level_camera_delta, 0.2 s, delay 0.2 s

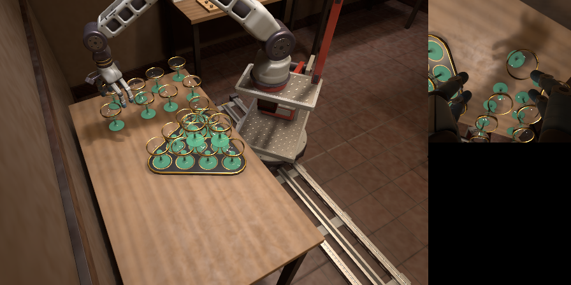R -400 739 909, 1 100 0, -81 1 58, 103, tips 19 -60 147, 18 59 147, -18 60 147, -18 -60 147. Base. Camera 927, -2 75 67, 100 2 0

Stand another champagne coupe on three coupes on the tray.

R449546528500482501501t500500500i500500500m500500500r500500500 B500500500
